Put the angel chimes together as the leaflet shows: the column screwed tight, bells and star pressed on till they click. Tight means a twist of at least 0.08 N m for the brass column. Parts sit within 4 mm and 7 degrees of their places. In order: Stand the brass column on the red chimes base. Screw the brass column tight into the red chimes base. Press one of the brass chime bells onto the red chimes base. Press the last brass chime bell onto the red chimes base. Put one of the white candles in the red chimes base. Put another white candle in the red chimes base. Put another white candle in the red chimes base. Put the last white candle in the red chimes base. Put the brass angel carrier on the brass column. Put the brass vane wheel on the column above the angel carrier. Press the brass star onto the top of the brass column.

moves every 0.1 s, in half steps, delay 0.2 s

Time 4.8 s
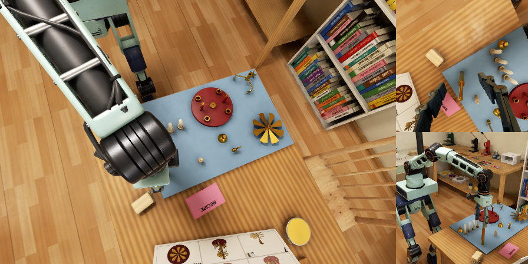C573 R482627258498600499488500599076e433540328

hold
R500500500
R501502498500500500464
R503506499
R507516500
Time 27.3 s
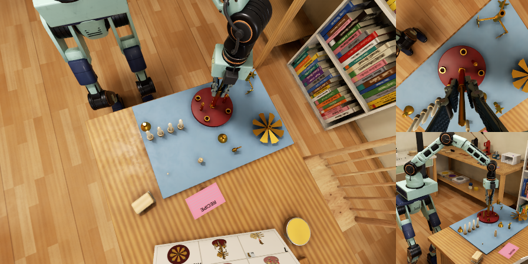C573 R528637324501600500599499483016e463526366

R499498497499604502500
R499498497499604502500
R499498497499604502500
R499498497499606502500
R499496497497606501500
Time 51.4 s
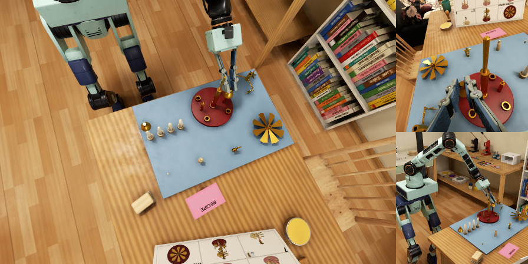C573 R539640331529565429407500462014e465529364

R500510500
R500512500
R500512500
R500510500
R500510500
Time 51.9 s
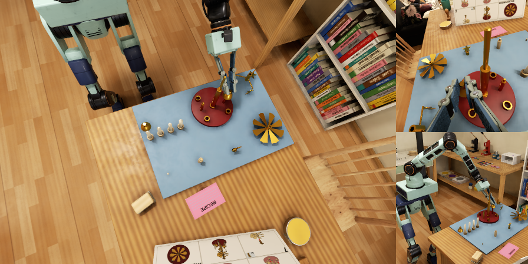C573 R539643331529565429407500462014e466531363

R499512502
R499512502
R499510502
R500512500
R500510500
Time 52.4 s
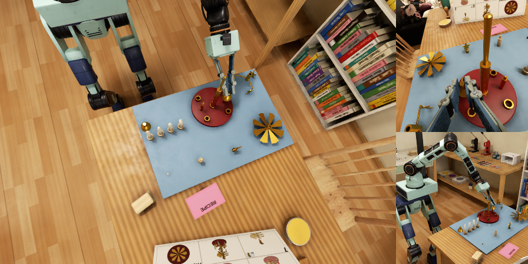C573 R539646331529564429407500462014e467533363

R500508500
hold
hold
hold
R500500500
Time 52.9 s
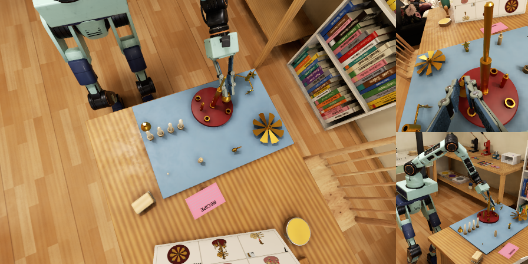C573 R539648331529564429407500462014e468535363

R500498500
hold
hold
hold
hold
hold
R500496500
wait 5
R500498500
R500500500500500500515
R500500500500500500513
hold
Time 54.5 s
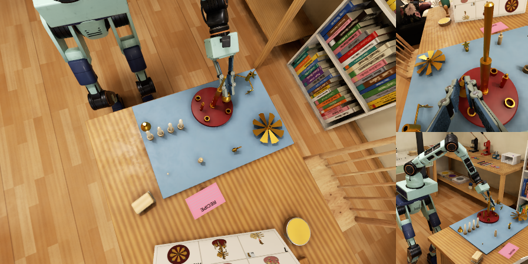C573 R539648331529565429407500462014e468534363

hold
hold
hold
hold
R496488507
R492474516
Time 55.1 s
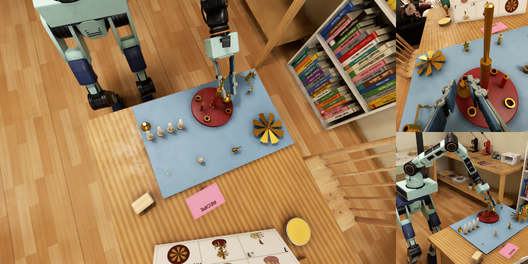C573 R539648331529565429407500462027e468534363

R483472527500504500500
R473482533502510501500
R454490526503512502500
R435492514506512501503
R417494494506512501500
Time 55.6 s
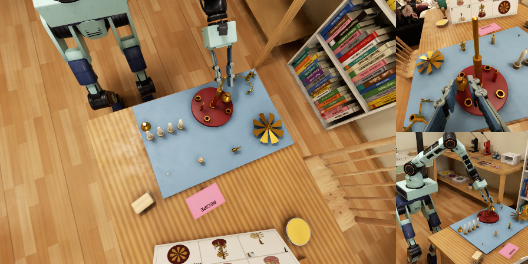C573 R535643337526566429406500466027e466530365

R409498477503512502500
R403502462503514502500
R403506455506514501500
R406508450506512501500
R409508449503512502500
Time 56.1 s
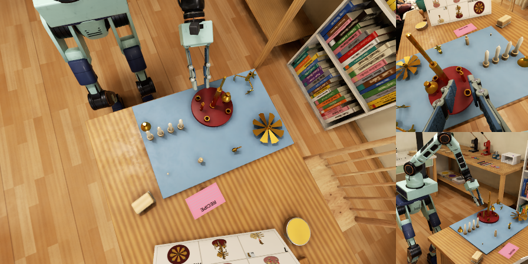C573 R511642333517569430403501477030e457521364

R411510450503512502500
R407512448505512503500e456488473
R407514448505512503500e454492472
R410516448503510502500
R417516452503510499500
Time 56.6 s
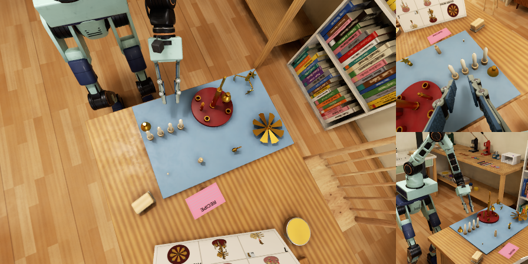C573 R485645319509572432401500487030e444516358

R424514456504510500500
R439512465503508502500
R459508475
R478506489500502500500
hold
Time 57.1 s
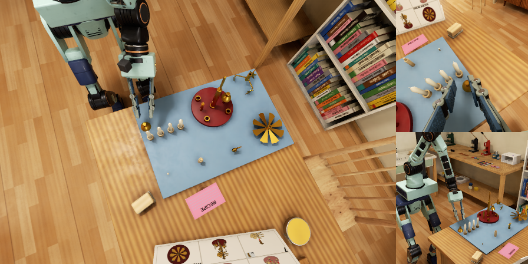C573 R465649307503575433400500495030e434515352

hold
hold
hold
R503502499
R504506500
R503508502
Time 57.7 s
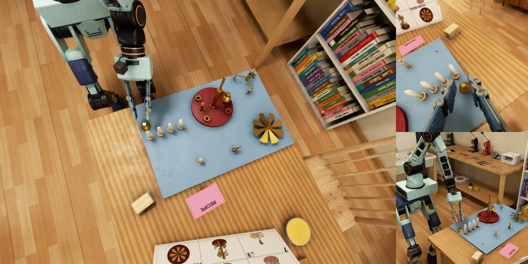C573 R463649307503575433400500496030e433515351

R501510498
R500524493
R499538486
R499538486
R502530489
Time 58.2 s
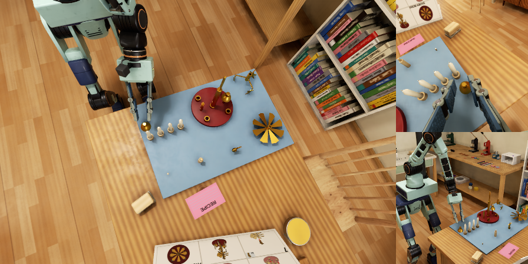C573 R464653306503575433400500496030e435518348

R500522493
R500516493
R500512496
R501506498
hold
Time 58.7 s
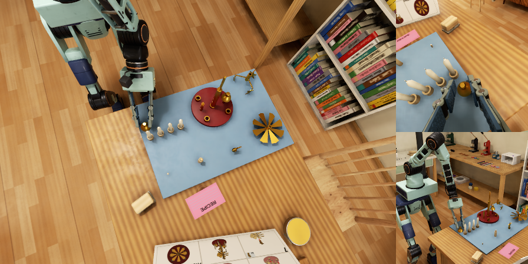C573 R464661303503575433400500496030e437525342

hold
R500500500500500500470
hold
hold
hold
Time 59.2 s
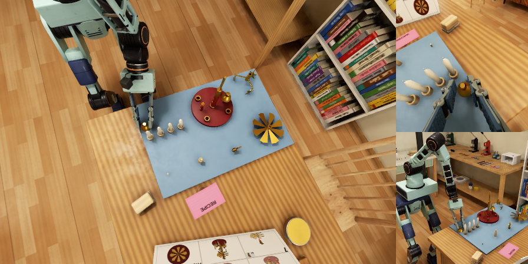C573 R464661303503574433400500496025e437526341

hold
hold
hold
hold
R499488502
R503478502
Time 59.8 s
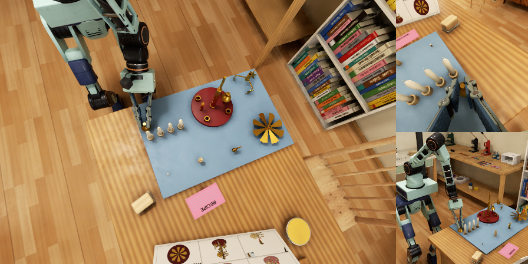C573 R464661303503574433400500496013e437526341

R517472506500494500500
R538468511500486500500
R559462519500482500500
R573458526500478500500
R581456528500476500500
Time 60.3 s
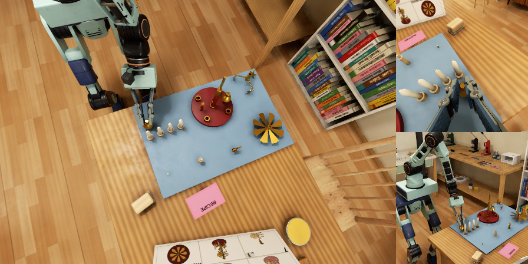C573 R468656304506575434400500491013e436521346

R581456528500478500500
R583458529500478500500
R581462528500478500500
R582466527501476498500
R582470527501476498500
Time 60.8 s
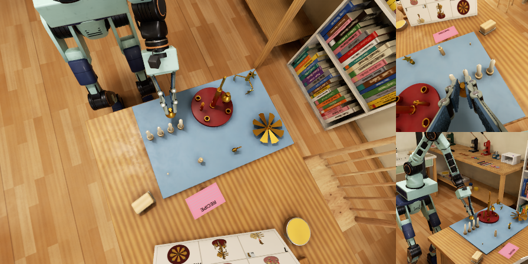C573 R490644312519574436405499470013e438513356

R579484527500478500500
R574494524500480500500
R557504518501484498500
R535508512501488498500
R516504505
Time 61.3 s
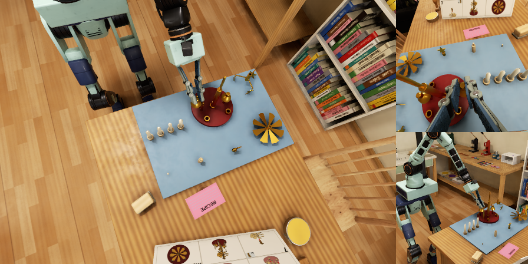C573 R511638319532575442413499451013e441513361

hold
R500500500
hold
hold
R500504500
R500510500
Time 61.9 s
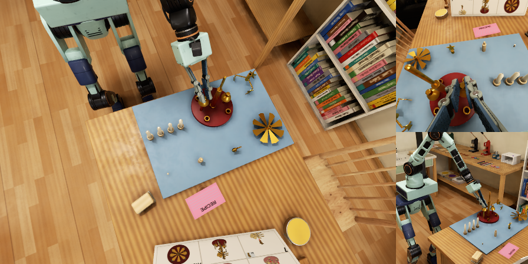C573 R516639320535575444415500447013e443514359

R500512500
R500510500
R500510500
R500512500
R500512500
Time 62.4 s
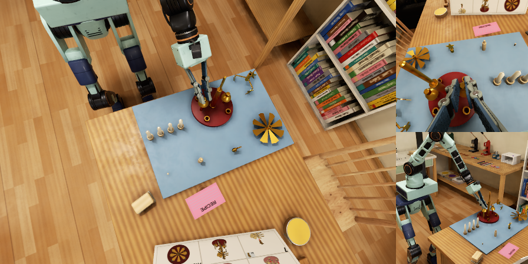C573 R516641320535575444415500447013e444516358

R500510500
R500510500
R500512500
R500512500
R500512500
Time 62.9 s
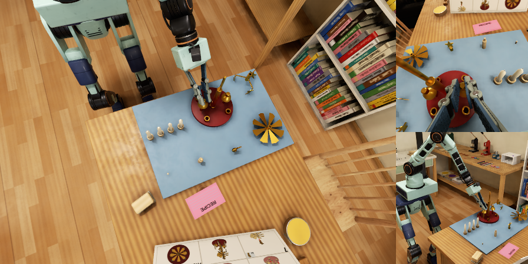C573 R516644320535575444415500447013e445518356

R500512500
R500510500
R500508500
hold
hold
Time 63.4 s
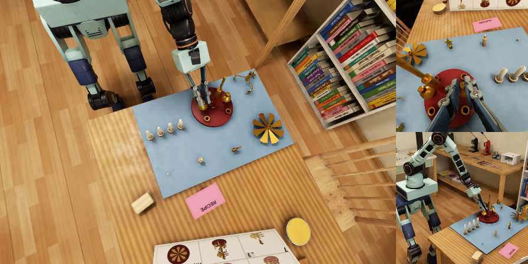C573 R516647320535575444415500447013e447520355

R500502500
R500500500
hold
hold
R500498500
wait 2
R500500500500500500515
R500500500500500500513
hold
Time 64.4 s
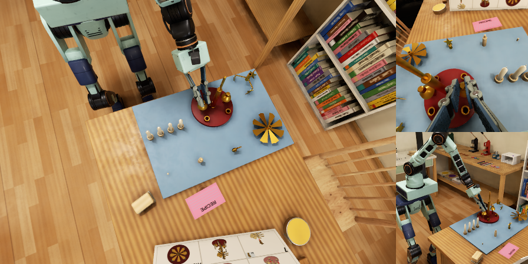C573 R516647321535575444415500447013e447520355

hold
hold
hold
R497484505
R490470508
R480472502497504498500
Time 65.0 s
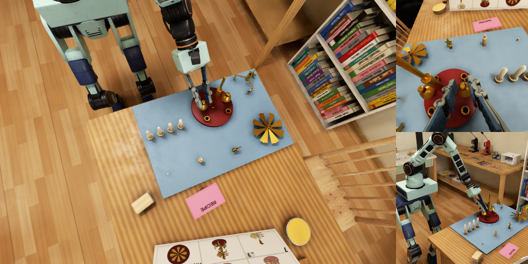C573 R516647321535575444415500447027e447520355

R470482489494512499500
R452486471490518497500
R435490461489522495497
R432498454489524495500
R442506457489522495500
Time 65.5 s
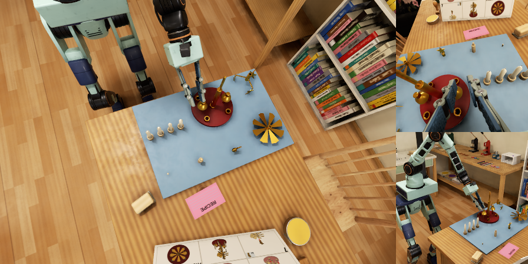C573 R507641318531571436410499455027e443515358

R459512468492516498500
R473512479494510499500
R487506490496506500500
R497502498
hold
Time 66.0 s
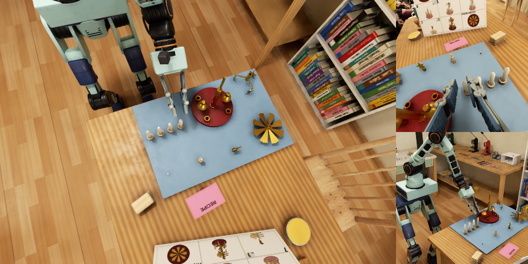C573 R495643309523565427405500470024e443518354

hold
R500514496
R503526490
R505534484
R505536484
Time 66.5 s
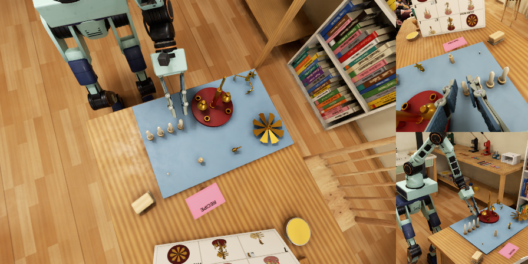C573 R495645308522564427404499470024e444519353

R503532488
R503524490
R501514494
R499506497
R501502498
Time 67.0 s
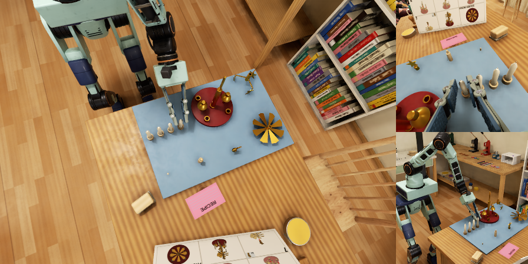C573 R496653305522564427404499470024e448527348

hold
R500500500500500500476
hold
hold
hold
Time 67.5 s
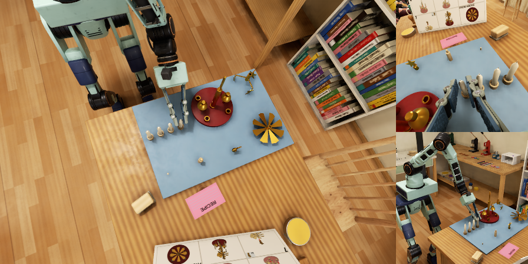C573 R496653304522564427404499470016e448528347

hold
hold
hold
hold
R500476500
R503452499
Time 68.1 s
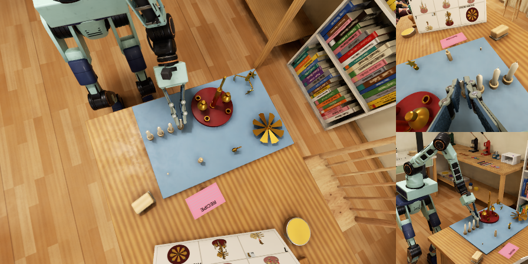C573 R496653304522564427404499470011e448528347

R511442497
R524440491500502500500
R548436487500504500500
R569434483500504500500
R585438484
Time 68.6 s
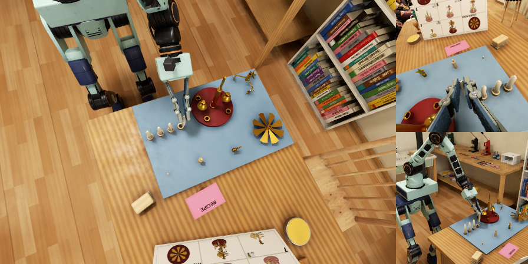C573 R500640303522564427404499471011e443519353

R593446489500502500500
R598456496
R601464503498502499500
R600476512498504499500
R595490520
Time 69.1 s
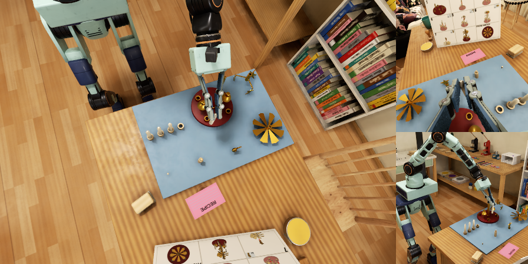C573 R524624300519565426403499474011e447518359

R584506532
R568522542498502499500
R541542548
R515558552
R492566551499500497500
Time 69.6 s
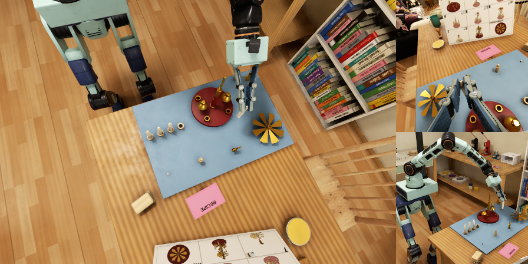C573 R547626308517565426403499477011e462530360

R476566547501502498500
R474556536
R479538520501502503500
R488520509
hold
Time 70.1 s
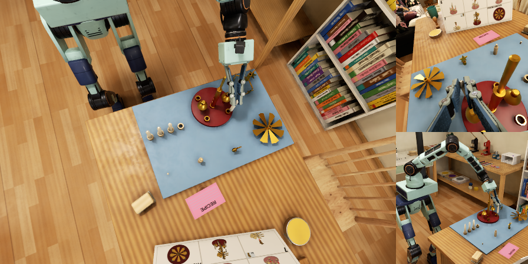C573 R544642320517564425402500478011e470536364

R500500500
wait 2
R503502499
R504506498
R503510499
R500512500
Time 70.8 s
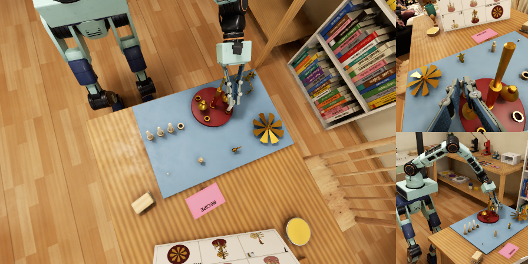C573 R543644320516565425402499479011e471537364

R500510500
R500510500
R500512500
R500512500
R500512500
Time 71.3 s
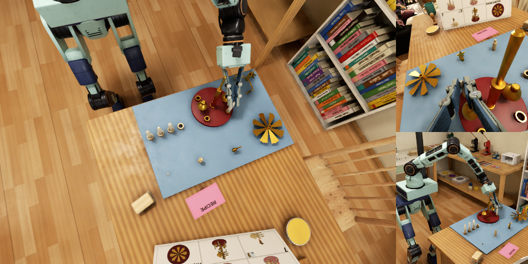C573 R543646320516565425402499479011e472539364

R500510500
R500508500
R500502500499500497500
hold
R500500500500500500500
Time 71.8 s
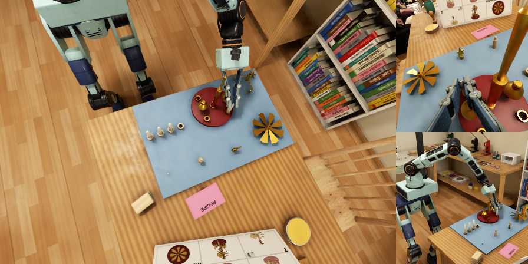C573 R543649320516565425402499479011e473541363

R500500500500500500514
R500502500500500500512
hold
hold
R500498500
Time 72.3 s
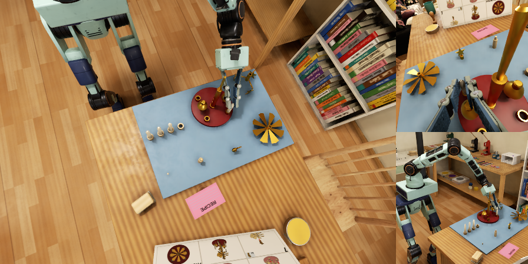C573 R543650320516564425402500479019e473541363

hold
hold
R500498500
R499486506
R497472517
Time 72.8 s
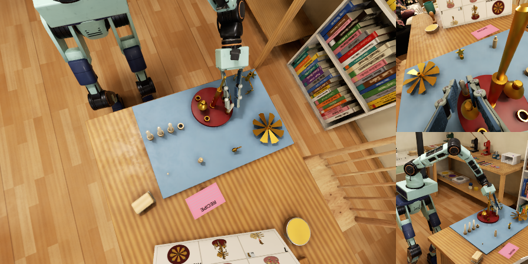C573 R543649320516564425402500479023e473541363

R496460533
R498456546502498501500
R490458559503498502500
R474466562502498501500
R456474553502498501500
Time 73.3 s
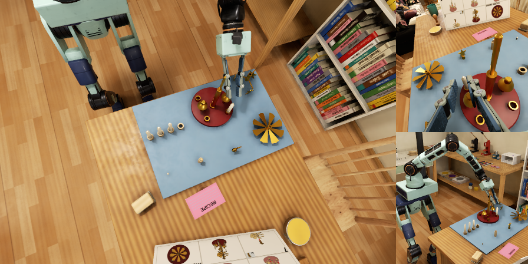C573 R542640328517565426403500477023e470535367

R438480533502498501500
R421488506503498502500
R412494484
R407500464503500502500
R410506452504498500500e445466478
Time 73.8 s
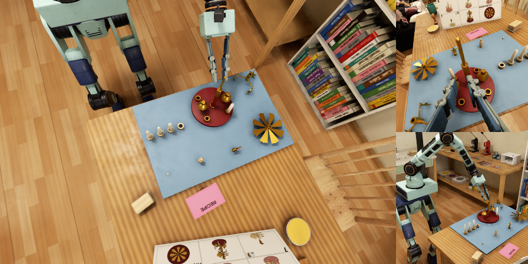C573 R526635338519567428403500474023e462522371

R411510442e447474472
R418512434502498501500
R425516431502498501500
R427518428503498502500
R434520427
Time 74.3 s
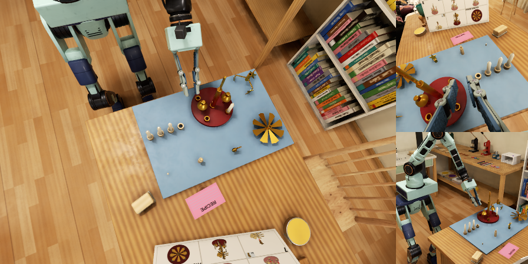C573 R502637323520568430404500472023e447514365

R441520431502498501500
R457516448
R471512463
R486506480500500500500
hold
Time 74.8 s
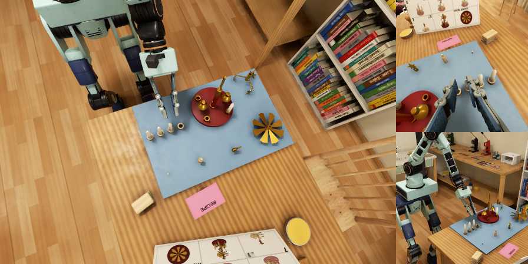C573 R487642306521570431404500471023e438513357

hold
hold
R502512497
R504524493
R505536489
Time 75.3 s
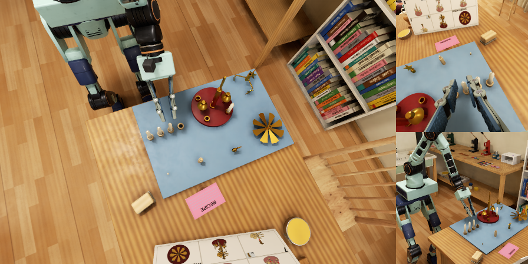C573 R486642304521569431404500470023e437514356

R504538486
R504534486
R502524489
R501514494
R501508498
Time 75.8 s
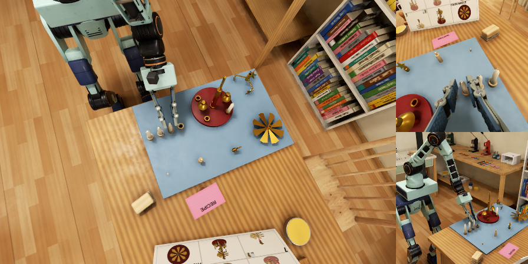C573 R487652301521570431404500471023e441521349

hold
hold
R500500500500500500476
hold
hold
